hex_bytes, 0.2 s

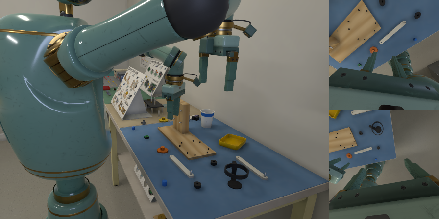R 138 116 624, 0 100 0, 39 0 -92, 110. L 38 287 850, 0 100 0, -46 0 -89, 42. Base. Camera 486, 1 30 95, 100 -2 0

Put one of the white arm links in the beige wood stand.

80080080080080080000080A7C6A917ED7F1BDB9E3800800800
